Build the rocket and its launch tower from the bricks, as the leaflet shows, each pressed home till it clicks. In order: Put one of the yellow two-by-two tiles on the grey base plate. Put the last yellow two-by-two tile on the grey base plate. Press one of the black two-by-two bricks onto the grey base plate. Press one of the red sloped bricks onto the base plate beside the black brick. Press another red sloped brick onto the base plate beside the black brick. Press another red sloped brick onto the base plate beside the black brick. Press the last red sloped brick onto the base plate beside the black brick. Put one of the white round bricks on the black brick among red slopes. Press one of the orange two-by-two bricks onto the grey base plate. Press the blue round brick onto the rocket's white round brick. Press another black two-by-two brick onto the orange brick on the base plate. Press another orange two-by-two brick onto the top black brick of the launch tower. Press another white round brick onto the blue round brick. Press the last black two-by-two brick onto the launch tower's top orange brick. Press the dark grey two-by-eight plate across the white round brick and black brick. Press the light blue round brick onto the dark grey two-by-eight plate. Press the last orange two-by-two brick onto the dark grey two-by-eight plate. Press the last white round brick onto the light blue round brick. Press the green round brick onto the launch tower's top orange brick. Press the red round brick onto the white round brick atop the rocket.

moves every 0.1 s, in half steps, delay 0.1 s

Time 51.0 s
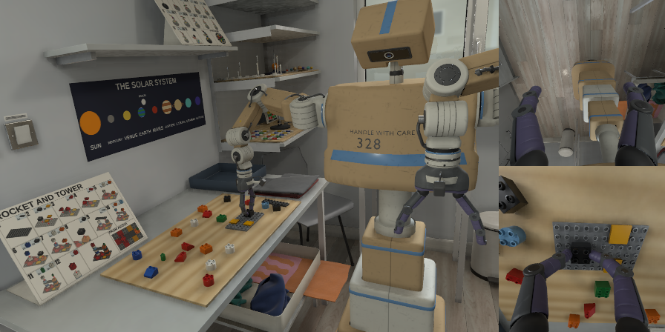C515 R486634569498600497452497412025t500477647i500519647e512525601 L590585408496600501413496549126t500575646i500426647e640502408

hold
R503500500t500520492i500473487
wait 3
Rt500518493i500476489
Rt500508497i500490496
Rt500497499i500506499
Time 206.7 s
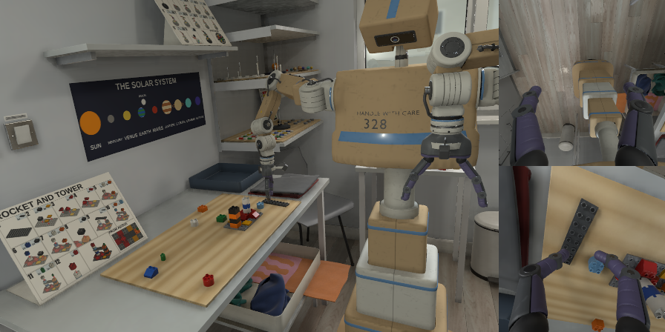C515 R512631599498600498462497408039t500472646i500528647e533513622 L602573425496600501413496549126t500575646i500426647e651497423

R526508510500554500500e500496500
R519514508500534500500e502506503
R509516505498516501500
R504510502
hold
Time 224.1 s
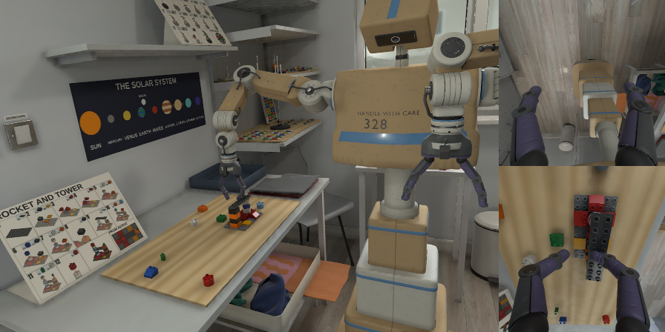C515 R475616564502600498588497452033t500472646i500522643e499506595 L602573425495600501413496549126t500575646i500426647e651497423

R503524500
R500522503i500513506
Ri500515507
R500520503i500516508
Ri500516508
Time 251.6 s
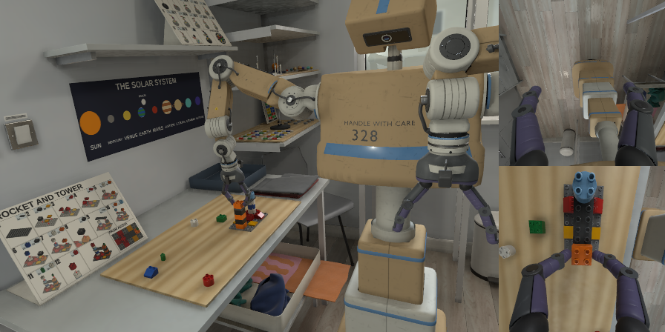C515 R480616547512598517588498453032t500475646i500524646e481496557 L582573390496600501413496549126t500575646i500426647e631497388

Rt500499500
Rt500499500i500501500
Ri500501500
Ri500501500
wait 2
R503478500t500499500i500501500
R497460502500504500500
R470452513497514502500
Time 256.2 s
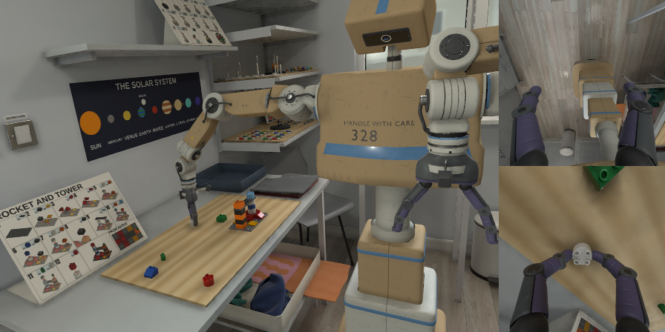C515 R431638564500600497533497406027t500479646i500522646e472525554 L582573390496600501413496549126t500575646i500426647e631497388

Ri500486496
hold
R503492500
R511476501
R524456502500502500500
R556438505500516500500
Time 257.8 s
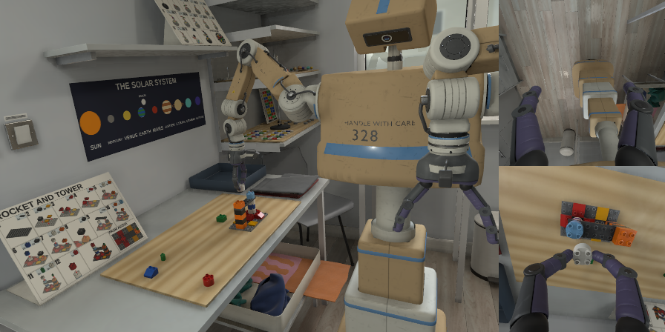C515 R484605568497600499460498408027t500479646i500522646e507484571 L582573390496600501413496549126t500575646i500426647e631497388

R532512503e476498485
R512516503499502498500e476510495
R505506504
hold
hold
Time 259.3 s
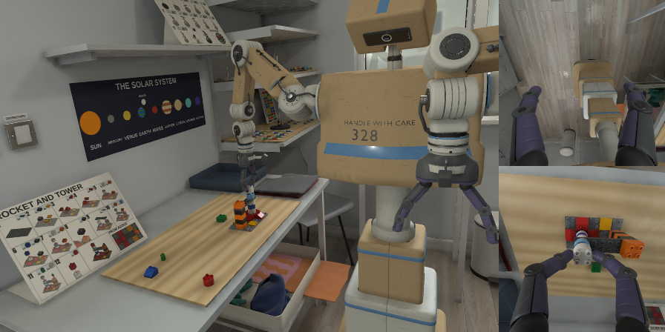C515 R490609568498600498453497412026t500480646i500522646e502483567 L582573390495600501413496549126t500575646i500426647e631497388

R504498502
R504498502501500502500
R504498502
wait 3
R503498500
hold
R503500500
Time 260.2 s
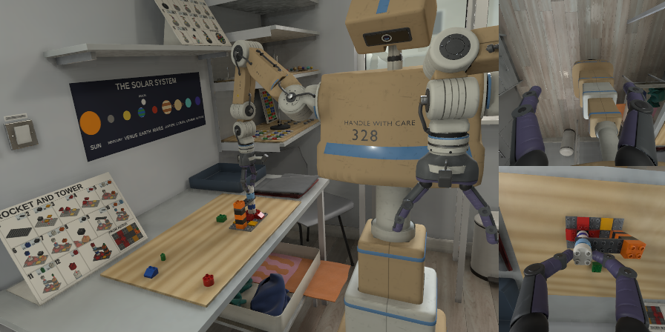C515 R490610569497600498453497412026t500480646i500522646e502483567 L582573390496600501413496549126t500575646i500426647e631497388

R503502500
R503504500
R503506500
R503508500
R503510500499500498500
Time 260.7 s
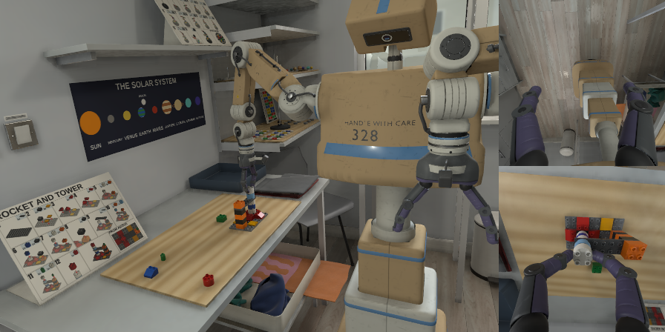C515 R490611569497600498453497412026t500480645i500522646e501484567 L582573390495600501413496549126t500575646i500426647e631497388

R503512500
R503512500
hold
R503508500
R503502500
R503498500
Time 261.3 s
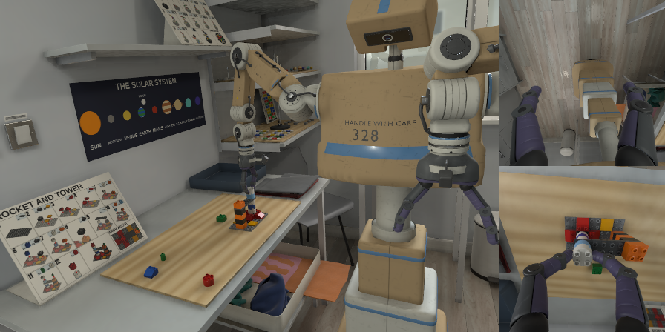C515 R490612568497600498453497412025t500480645i500522646e500485568 L582573390495600501413496549126t500575646i500426647e631497388

R503498500
hold
hold
R503496500
hold
R503498500
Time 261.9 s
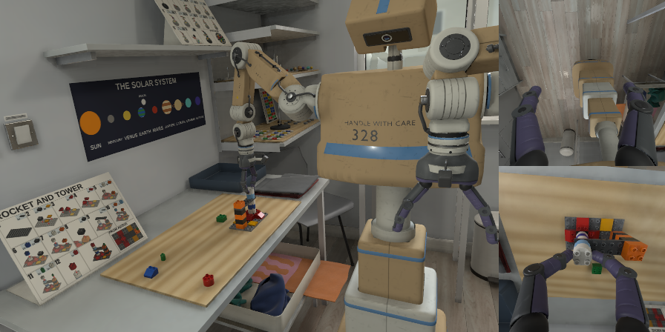C515 R490611568498600498453497412026t500479645i500522646e501484567 L582573390495600501413496549126t500575646i500426647e631497388

hold
Rt500510497i500486496
Rt500502500i500497500
Rt500498500i500502500
Rt500496500i500504500
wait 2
Rt500498500
Rt500498500i500501500
hold
Rt500499500i500501500
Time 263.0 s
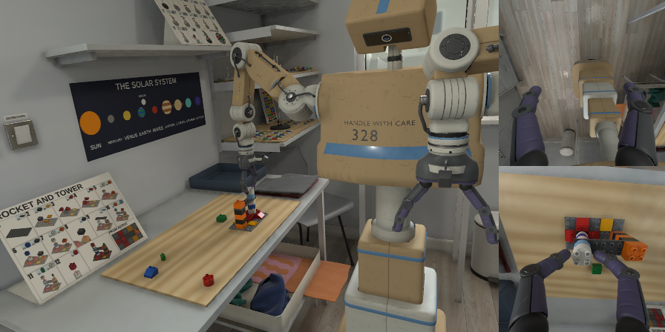C515 R490611568498600498453497412037t500473646i500527647e501484567 L582573390496600501413496549126t500575646i500426647e631497388

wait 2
R503474500t500505500i500495500
R499454496501498502500e508460468
R475446474502492503500t500505500i500495500e490454447
R445460449501488504500i500497499e476468445
R423488433501484504500t500507498i500490497
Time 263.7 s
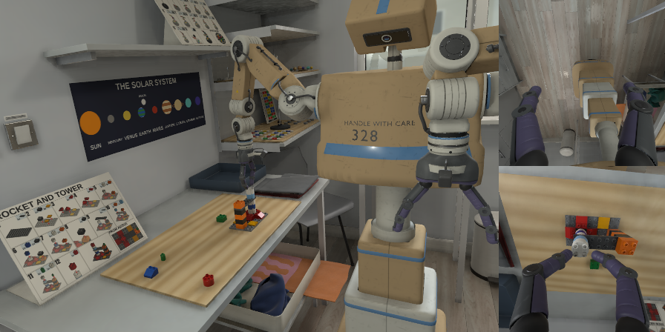C515 R486603565496600499456498410027t500478646i500522646e499476559 L582573390495600501413496549126t500575646i500426647e631497388

R414518425502480506500t500503499i500495499
R408532419502478509500t500507498i500490497
R407534418502476509500t500497501i500504502
R408534419502476509500
R408534419500476510500
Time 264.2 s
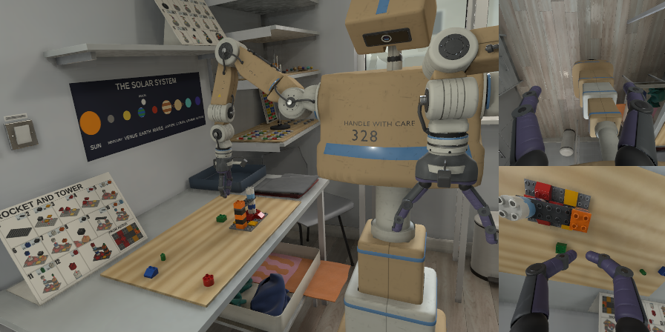C515 R465608547492600500472498404013t500484644i500514644e487483553 L581573390496600501413496549126t500575646i500426647e631497388

R407534418500476510500i500503501
R409534418500476510500
R409536418500474510500
R408536419500476510500
R413532423500478510500
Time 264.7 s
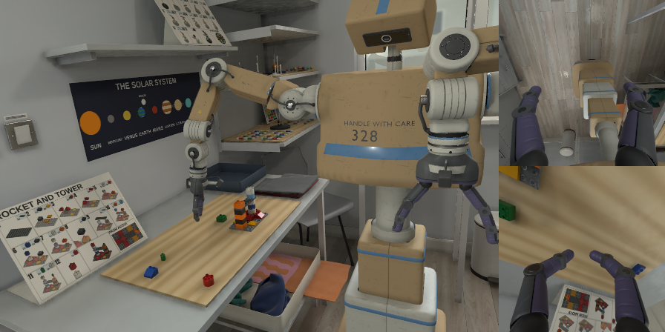C515 R441618526486599498493497400024t500479646i500520647e474500548 L582573390495600501413496549126t500575646i500426647e631497388

R417528428500482510500
R420524438500486510500e494676505
R426526446500488507500e502686476
R450526448500488503500
R470522460501490502500
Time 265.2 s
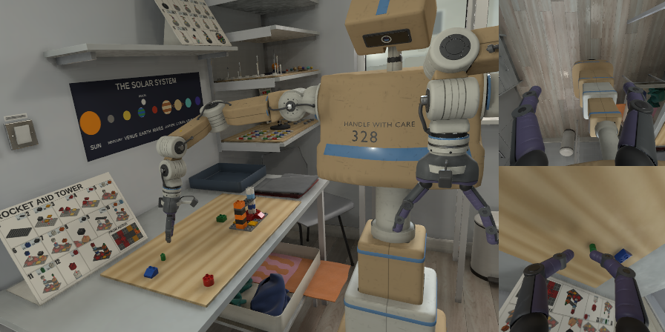C515 R418626508480598495508496400024t500479646i500520647e469536546 L582573390495600501413496549126t500575646i500426647e631497388

R485512477
hold
R500496500
hold
hold
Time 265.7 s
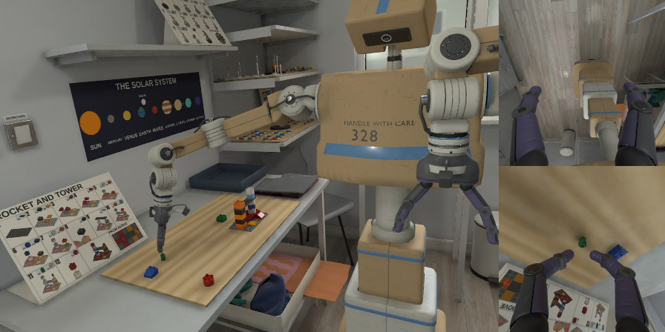C515 R413630503480598494512497401024t500479646i500520647e468545538 L582573390495600501413496549126t500575646i500426647e631496388

R503508500
R503526500500500503500
R504536502
R504530502501500502500
R504520502
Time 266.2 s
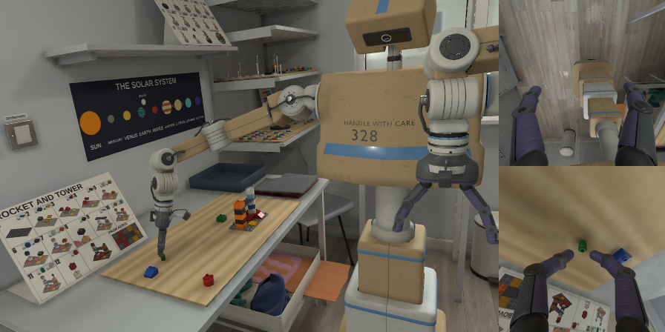C515 R413635503479598494512497401024t500479646i500520647e469548537 L582573390496600501413496549126t500575646i500426647e631496388

R503512500
R504504502
hold
hold
hold
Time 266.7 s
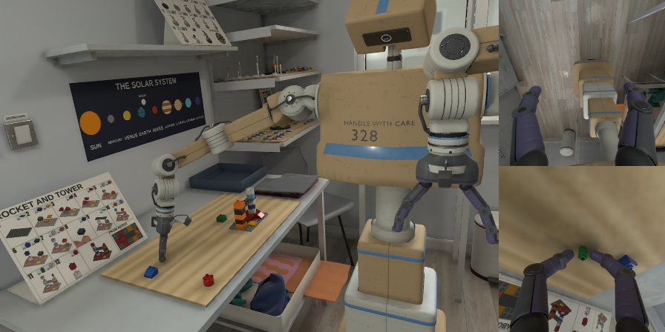C515 R413638503479598495513497401024t500479646i500520647e469550536 L582573390495600501413496549126t500575646i500426647e631496388

hold
hold
R504494502
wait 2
R506496501
R508496501
R508496501
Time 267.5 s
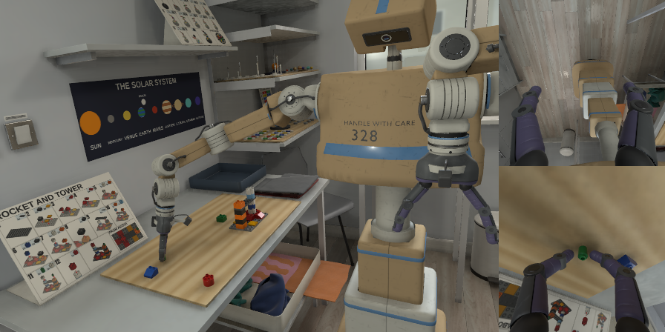C515 R414638503479598495512497401024t500479646i500520647e469550536 L582573390496600501413496549126t500575646i500426647e631496388

hold
hold
Rt500504500i500495500
hold
Rt500504501i500494500
Rt500504501i500494500
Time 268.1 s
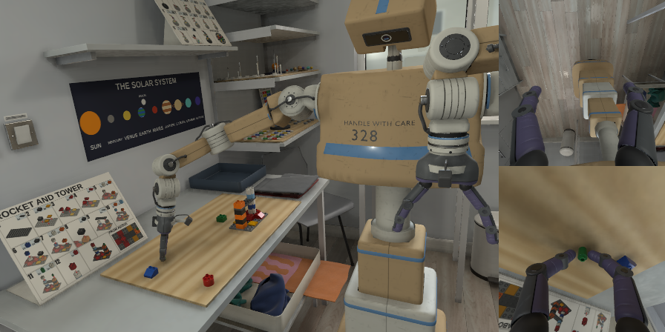C515 R414638503479598495513497401016t500483646i500516647e469550536 L582573390496600501413496549126t500575646i500426647e631496388

Rt500505500i500494500
Rt500502499i500498499
Rt500504498i500494497
Rt500506497i500491496
hold
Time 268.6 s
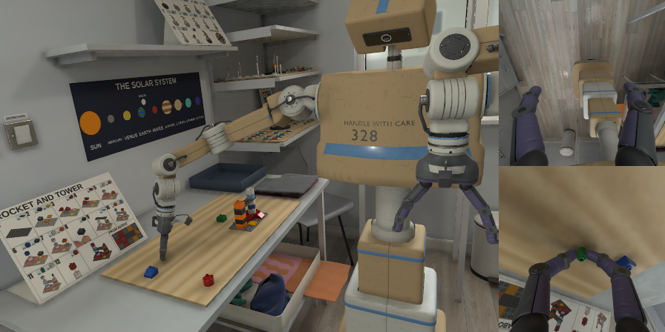C515 R414638503479598495513497401012t500485646i500514647e469550536 L582573390496600501413496549126t500575646i500426647e631496388

Rt500506498
Ri500491497
hold
hold
R509476505
R520458513500498500500
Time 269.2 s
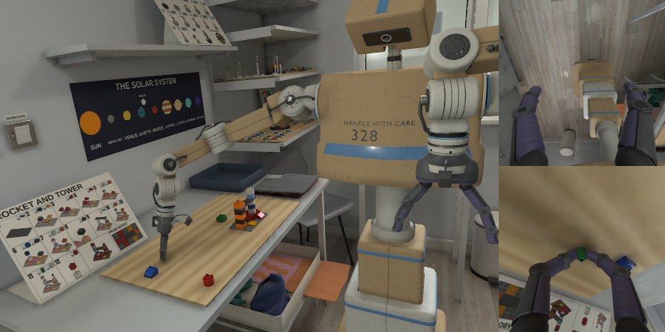C515 R414638503479598495513497401011t500486646i500513647e469549537 L582573390496600501413496549126t500575646i500426647e631497388

R542444531498480501500e497414562
R567444547498458501500e496346566
R595454555500436497500
R610460562501426494500
R607460564499422496500
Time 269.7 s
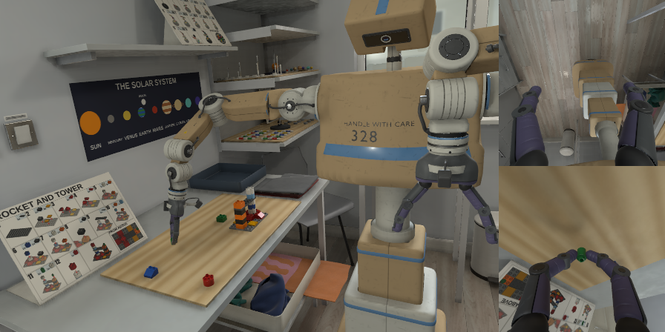C515 R429626512480597489544499410011t500486646i500513647e470513547 L582573390496600501413496549126t500575646i500426647e631497388

R596460565498422497500
R586462563498422497500
R583464560499420498500
R585464558497420500500
R588462559497422500500
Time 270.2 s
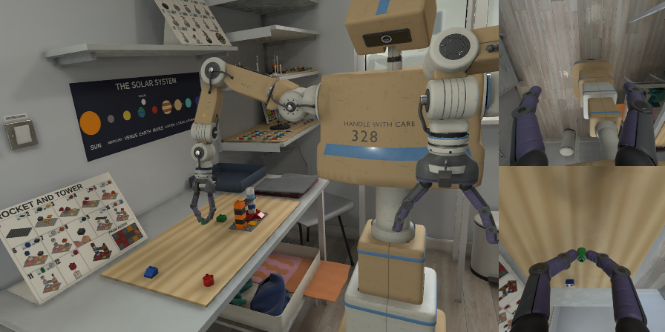C515 R451618526492598480588497452011t500486646i500513647e476495547 L582573390496600501413496549126t500575646i500426647e631497388

R589462560500424500500
R590462562500426500500
R584464557499438498500e513472490
R576470550499450498500
R555484536500470500500
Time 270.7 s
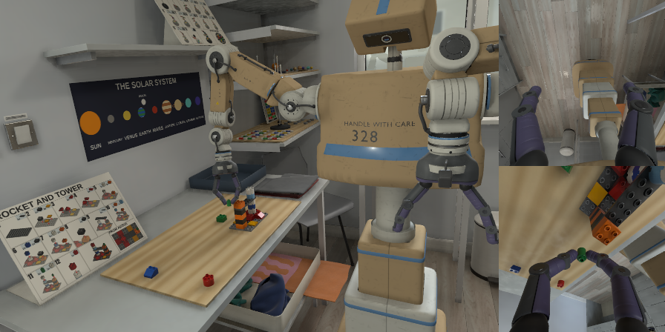C515 R474609541506598479599498515011t500486646i500513647e482485546 L582573390496600501413496549126t500575646i500426647e631497388

R537494522500486500500
R519498511
hold
hold
hold
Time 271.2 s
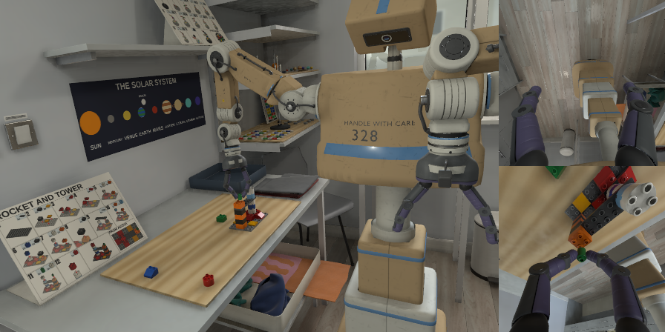C515 R482608547509597480596497529011t500486646i500513647e482484546 L582573390496600501413496549126t500575646i500426647e631497388

hold
hold
R501498502
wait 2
R503498500
hold
Rt500507498i500489496
R500502500t500508497i500487495
R499506498t500509496i500486494
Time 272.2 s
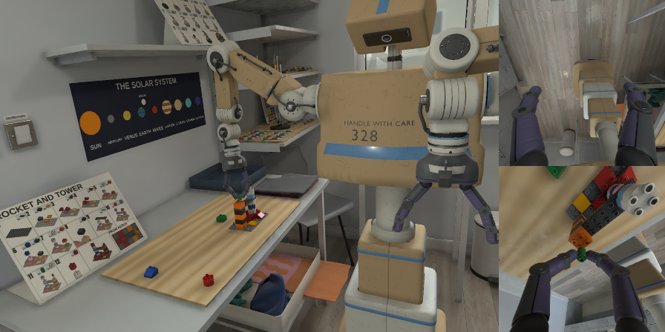C515 R482608547509597480596497529011t500486646i500513647e482484546 L582573390496600501413496549126t500575646i500426647e631497388

R499506498501498502500
R502504499
Rt500509497
hold
hold
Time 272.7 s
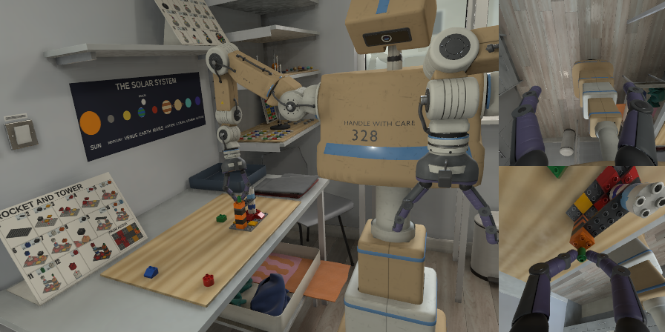C515 R481610546509598480596498529010t500486646i500513647e481485546 L582573390496600501413496549126t500575646i500426647e631497388

R502496503503500498500
R501496504505500496500
hold
R504496502
hold
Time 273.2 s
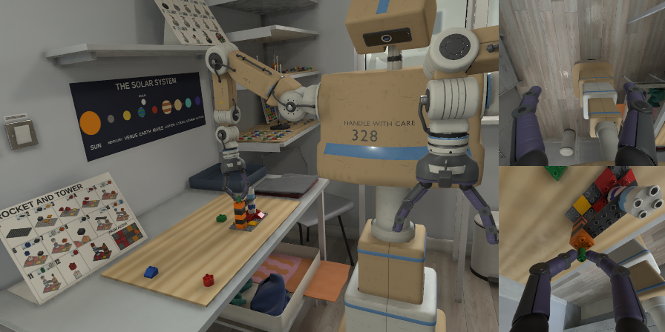C515 R481609547510598482595495529010t500486646i500513647e481485545 L582573390496600501413496549126t500575646i500426647e631497388

hold
R502498499
hold
R503500500
R503502500
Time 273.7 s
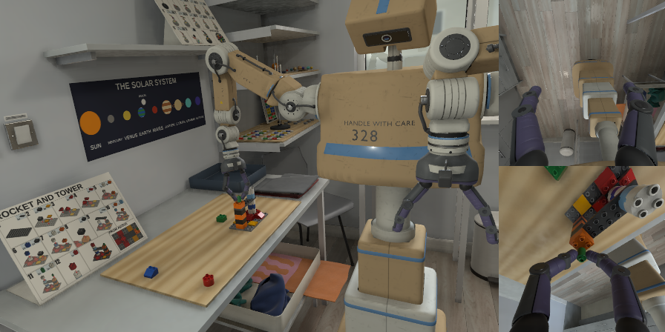C515 R481609547510598482595495529010t500486646i500513647e481485545 L582573390496600501413496549126t500575646i500426647e631497388

R503504500
R503504500
R503504500
R503506500
R503508500
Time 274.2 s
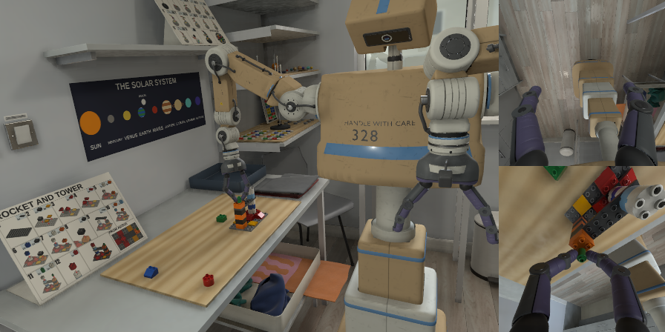C515 R481611547510598482595495529010t500486646i500513646e480486546 L582573390495600501413496549126t500575646i500426647e631497388

R503508500
hold
hold
R501498502
R502494503
R504494502
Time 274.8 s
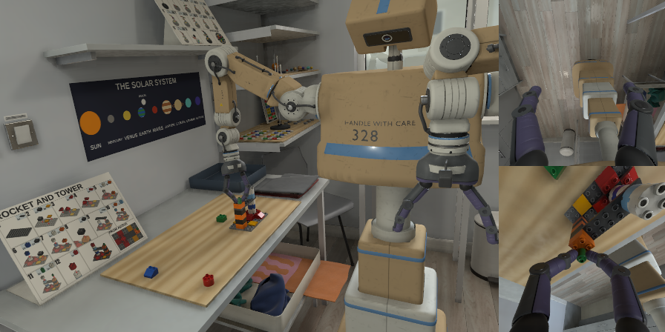C515 R481611547510598482595495529010t500486646i500513646e480487546 L582573390495600501413496549126t500575646i500426647e631497388

hold
R503496500
hold
Rt500507497i500490496
Rt500502499i500496499
Rt500499500i500501500
Rt500497500i500503500
Rt500495500i500505500
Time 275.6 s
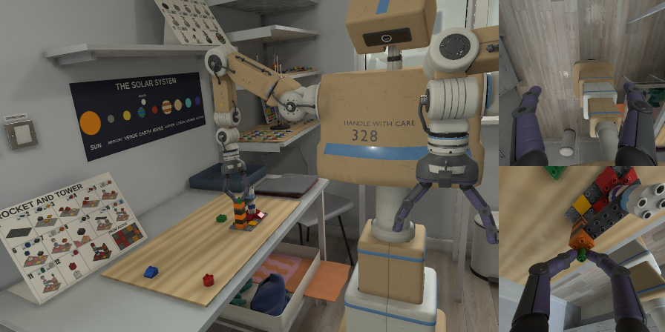C515 R481611547510598482595495529013t500484646i500514647e480486546 L582573390496600501413496549126t500575646i500426647e631497388

Rt500495500i500506500
Rt500497500i500504500
hold
hold
hold
R503474500t500492500i500508500
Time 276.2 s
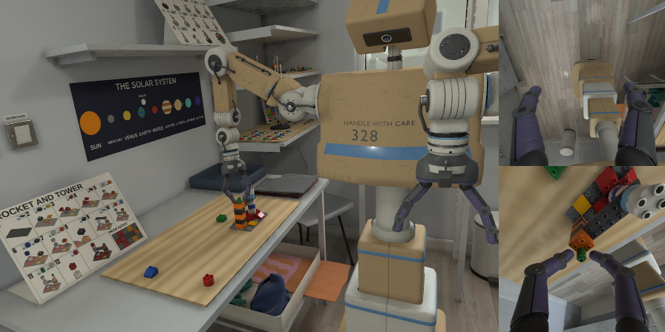C515 R481611547510598482595495529024t500479646i500520647e480486546 L582573390496600501413496549126t500575646i500426647e631497388

R501452494501498502500
R493446465502488503500
R481462429504478502500
R472492401507472502500
R468520389507468502500e467516434
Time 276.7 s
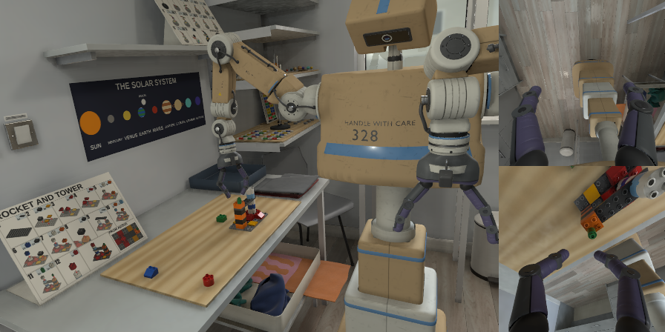C515 R478602537510598486592496539039t500471646i500527647e484478539 L582573390495600501413496549126t500575646i500426647e631497388

R470536385505464504500e456534433
R470540385505462506500e456540430
R470542379505460506500e459548440
R470538382503460508500e465552441
R469536380503460508500e468556436
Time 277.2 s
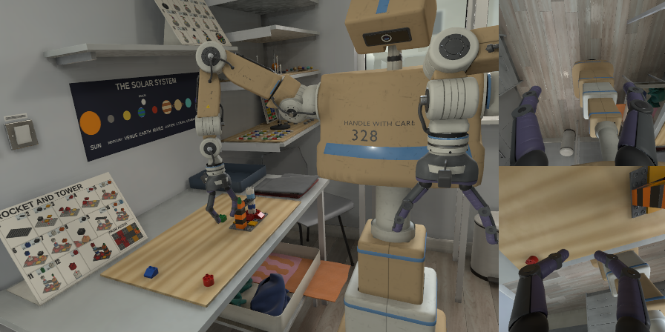C515 R468614505510599497572495569040t500471646i500527647e473488519 L582573390495600501413496549126t500575646i500426647e631497388

R467538379505462509500e472560431
R469538380502464509500e478564429
R468536383500466507500e487562424
R473534392500472507500e494562426
R479532403500478507500e502556428
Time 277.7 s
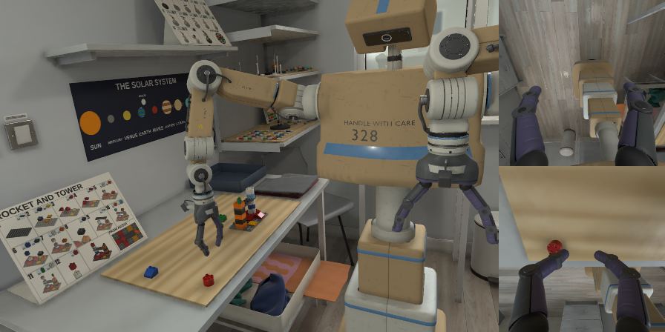C515 R459624479505600502550496587040t500471646i500527647e468500504 L582573390495600501413496549126t500575646i500426647e631496388

R486524433498486504500e508540441
R493516458497492502500e514520449
R498506481
hold
R501496502
